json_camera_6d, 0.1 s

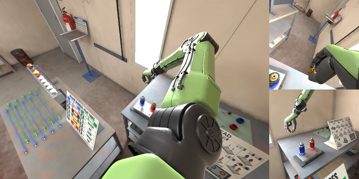R 101 -64 864, 5 64 77, -69 -53 49, 14, tips 15 31 125, 23 63 125, 6 58 126, -10 42 60. Base. Head -52 50. Camera 1692, 0 -64 -77
{"arm": {"position": [0.101, -0.064, 0.864], "rotation": [-0.723, 0.555, -0.411, -0.688, -0.532, 0.493], "gripper": 0.014, "thumb": [0.015, 0.031, 0.125], "index": [0.023, 0.063, 0.125], "middle": [0.006, 0.058, 0.126], "ring": [-0.010, 0.042, 0.060]}, "base": [0.000, 0.000, 0.000], "head": [-0.909, 0.873]}

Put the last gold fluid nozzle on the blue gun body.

{"arm": {"position": [0.094, -0.034, 0.857], "rotation": [-0.667, 0.593, -0.451, -0.744, -0.493, 0.452], "gripper": 0.000, "thumb": [0.015, 0.037, 0.124], "index": [0.023, 0.062, 0.125], "middle": [0.006, 0.054, 0.124], "ring": [-0.010, 0.042, 0.060]}, "base": [0.000, 0.000, 0.000], "head": [-0.909, 0.873]}
